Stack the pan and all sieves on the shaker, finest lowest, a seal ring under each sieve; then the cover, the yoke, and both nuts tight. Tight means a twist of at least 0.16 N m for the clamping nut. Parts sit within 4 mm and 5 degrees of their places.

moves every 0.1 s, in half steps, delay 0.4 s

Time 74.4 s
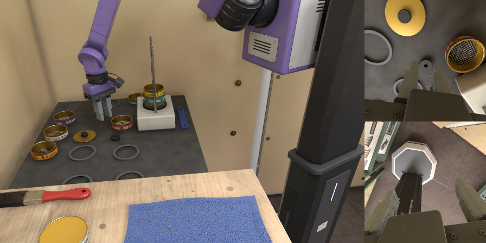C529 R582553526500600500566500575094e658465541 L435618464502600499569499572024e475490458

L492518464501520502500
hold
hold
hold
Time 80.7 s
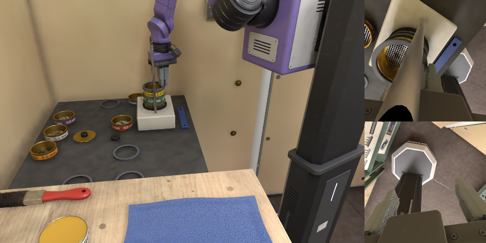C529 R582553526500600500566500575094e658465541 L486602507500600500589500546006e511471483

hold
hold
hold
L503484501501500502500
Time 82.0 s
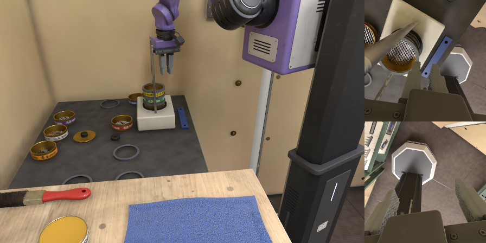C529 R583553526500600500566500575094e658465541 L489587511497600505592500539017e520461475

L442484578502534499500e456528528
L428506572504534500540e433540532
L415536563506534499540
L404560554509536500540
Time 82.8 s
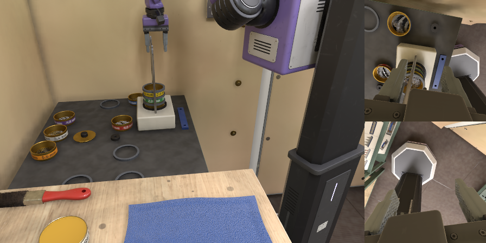C529 R583553526500600500566500575094e658465541 L475578533500599511600500506067e511467477

L442630514524520500500
L453630509523518498500
L464624504521514499500
L474612501519510498500
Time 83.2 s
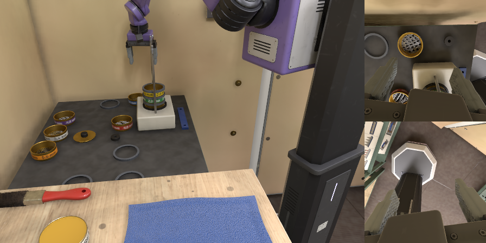C529 R582553526500600500566500575094e658465541 L461595539503598519599499489088e493481479

L484590499
L493568499509502500500
L497542499
hold
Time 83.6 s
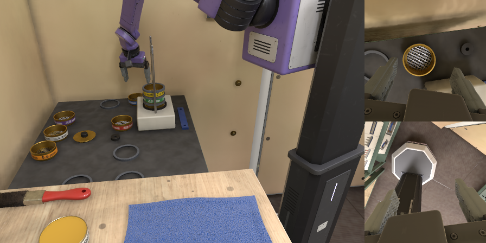C529 R582553526500600500566500575094e658465541 L455615540506595529598500480088e480499477

hold
hold
hold
L500518500502502499500
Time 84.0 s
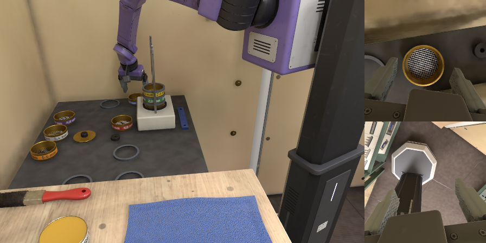C529 R582553526500600500566500575094e658465541 L454624540507594533598500479088e477507476

L501534502
L499548503
L499546503
L499534503
L501518502500500500500
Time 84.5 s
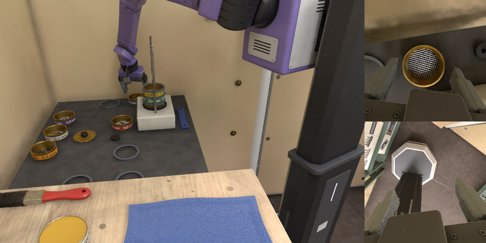C529 R582553526500600500566500575094e658465541 L454625540507594533598500479088e476509476

hold
hold
hold
L500500500500500500478
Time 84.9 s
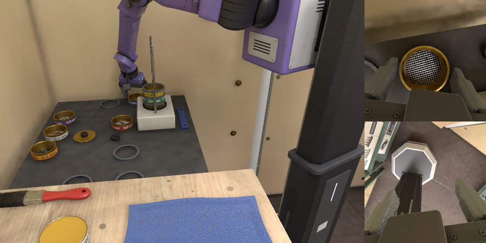C529 R582553526500600500566500575094e658465541 L454632540508594534598500478088e476515477

hold
hold
hold
hold
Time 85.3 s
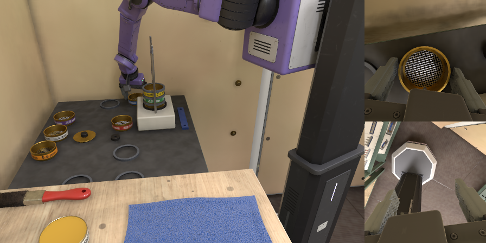C529 R582553526500600500566500575094e658465541 L454632540507594533598500478088e476515477

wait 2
Le490506483
Le484512475
Le477518460
Le477522460
L499500498e477524456
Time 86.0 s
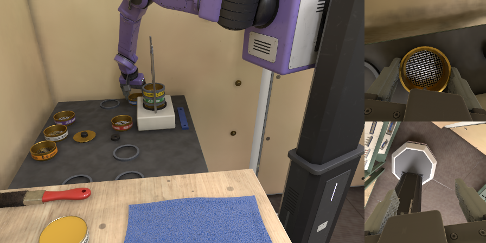C529 R582553526500600500566500575094e658465541 L454632540508594533598500478077e476515477

Le478528457
Re502500499 Le479532457
Re500500500 Le481536456
L497492499500498500500e484528457
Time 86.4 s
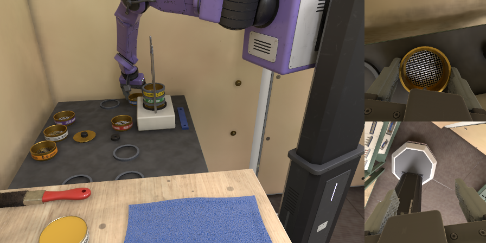C529 R582553526500600500566500575094e658465541 L454632540508594533598500478077e472518471

L492474497500492500500
L486452493500482500500
L478428486500464500500
L473414475497448499500
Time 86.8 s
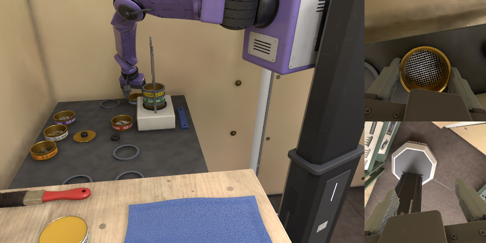C529 R582553526500600500566500575094e658465541 L454632540508594533598500478077e469523464

L470404461496432500500
L474404446493422499500e521376488
L484408433490416498500
L492414422489414496500
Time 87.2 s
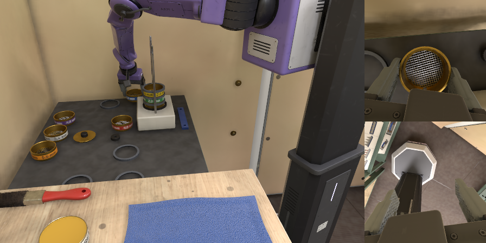C529 R582553526500600500566500575094e658465541 L451623538502594534600500493077e468516460

L501422413489414496500
L510426409491412495500
L518434407491412495500
L530440408493412494500
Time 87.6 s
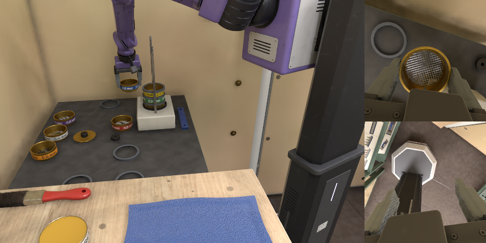C529 R582553526500600500566500575094e658465541 L448609529490595529593499536077e472496458

L542448411494412496500
L557458420496414497500
L570470438499422503500
L579482456501432506500
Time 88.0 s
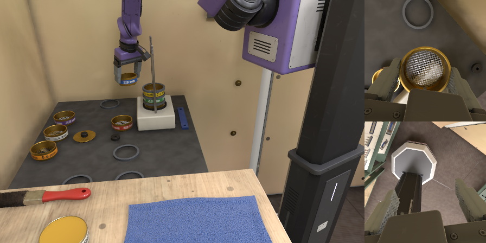C529 R582553526500600500566500575094e658464541 L450598516481597518567499574077e484478461

L580494473500444509500
L579502485501456511500
L574510492501468511500
L564516494501478511500
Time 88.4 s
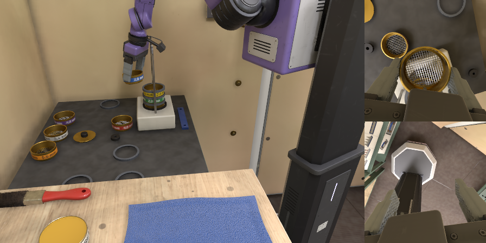C529 R582553526500600500566500575094e658464541 L460593505476597508529499596077e501466469

L548518495500486509500
L531516494501492506500
L516510497
hold
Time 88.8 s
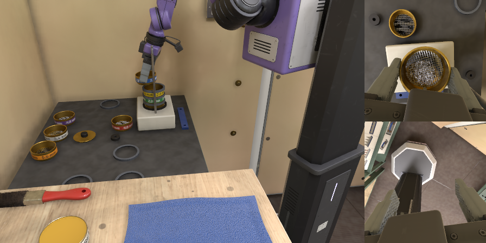C529 R582553526500600500566500575094e658464541 L472593503469595503508500600077e520466481

hold
L500500500
hold
hold
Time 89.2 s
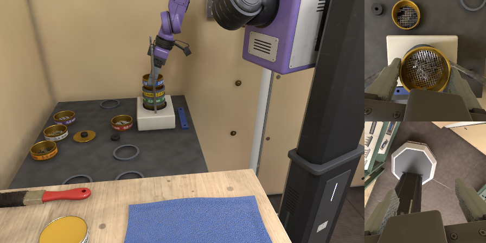C529 R582553526500600500566500575094e658464541 L476596502466594502505500600077e527468486

L500502500
L500506500
L500510500
L501510502
L501510502
L500510500
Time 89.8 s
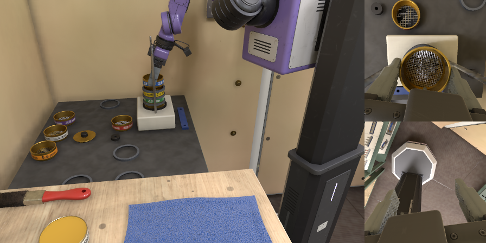C529 R582553526500600500566500575094e658465541 L476596502466594502505500600077e527468486

L502510499
L501510497
L502510499
hold
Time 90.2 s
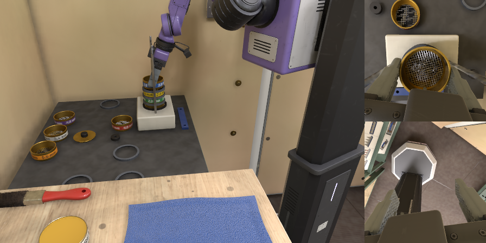C529 R582553526500600500566500575094e658465541 L476597503466594502505500600077e527469488

hold
L500502500500500500510
L500500500500500500509
hold
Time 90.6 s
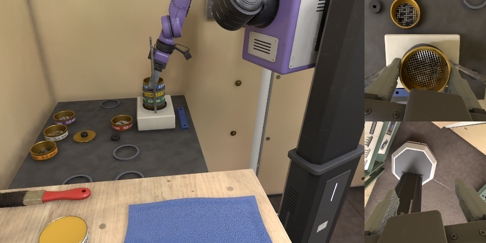C529 R582553526500600500566500575094e658465541 L476599502466594502505500600077e527471489

hold
hold
hold
L503492501
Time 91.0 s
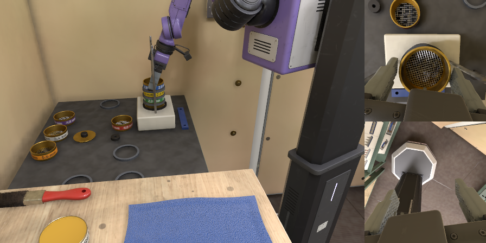C529 R582553526500600500566500575094e658464541 L476599502466594502505500600086e527471490

L507484501500498500500
L514476502
L522472505501496497500
L529470510500496496500
L534470519500494496500
L534470539500490496500e505480473
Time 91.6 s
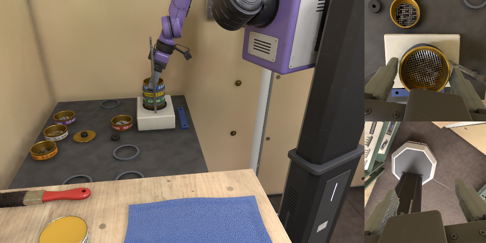C529 R582553526500600500566500575094e658465541 L477598503466594502504500600086e527469488

L533474560499488494460
L525482590501480493460
L513494611500476491460
L491510621501472488479
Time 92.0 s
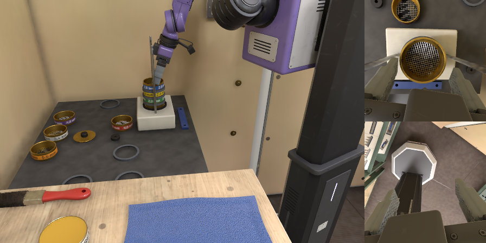C529 R582553526500600500566500575094e658465541 L481594504468595501502500600086e530465484

L472526617502470486500
L449536597503470483500
L432544572504472480500
L419546543506476480500
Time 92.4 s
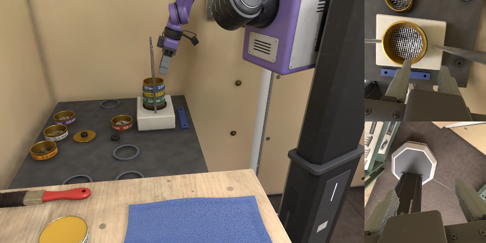C529 R583553526500600500566500575094e658465541 L485591518471596498491500600024e526468486

L410548520508478479500
L399552501508478480500
L388558487508476480500
L380564475508474483500e391582465
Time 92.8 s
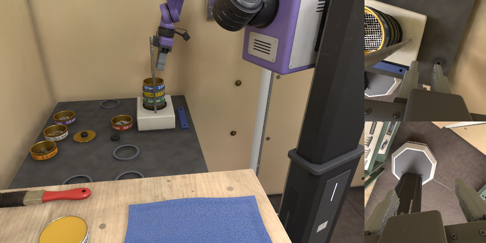C529 R582553526500600500566500575094e658465541 L478596534481598494475501597024e512478491

L376570468508472485500
L377572465506472490500
L382572465506472493500
L391568470504472498500
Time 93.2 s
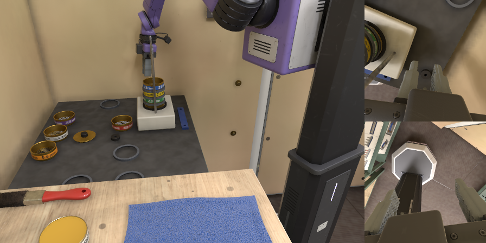C529 R582553526500600500566500575094e658465541 L462605535493600497463501593024e495490488

L403562477503474501500
L424554485503478501500
L446544493503484501500
L470528497
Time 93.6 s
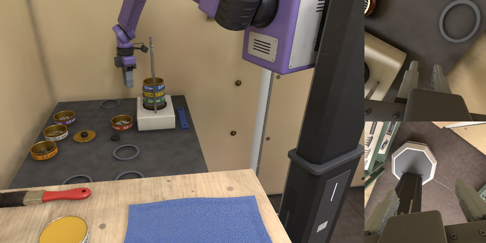C529 R582553526500600500566500575094e658465541 L443616530500600499450501586024e483506484

L486514498501496502500
L496504500
hold
hold
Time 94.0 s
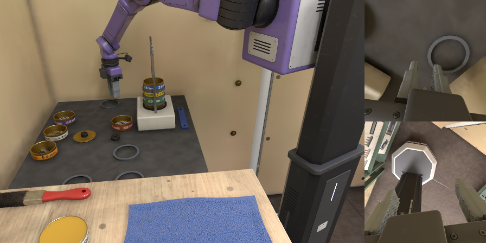C529 R582553526500600500566500575094e658465541 L431624527501600500440500580024e480518482

hold
L499514503
L499530507
L499544507
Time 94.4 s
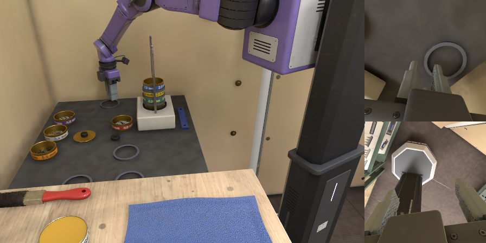C529 R582553526500600500566500575094e658465541 L430625527500600500439500579024e480519482

L498550505
L499548503
L500542500
L502528499
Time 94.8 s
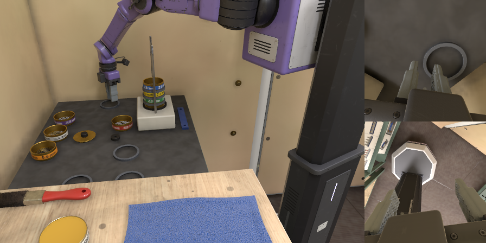C529 R582553526500600500566500575094e658465541 L430629528500600500439500579024e480523483

hold
hold
hold
hold
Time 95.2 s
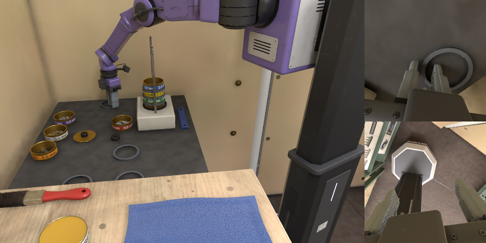C529 R582553526500600500566500575094e658465541 L430636528500600500439500579024e481531483

L498500501500502500482
hold
L500500500
L500500500500500500500
hold
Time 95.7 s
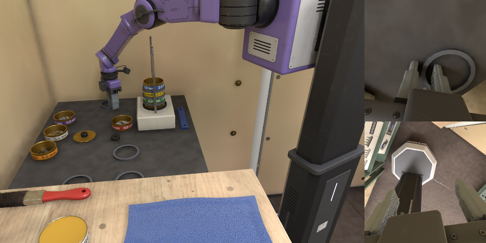C529 R582553526500600500566500575094e658465541 L430636528500600500439500579021e481532483

L500500500500500500497
L502500499500500500506
hold
hold
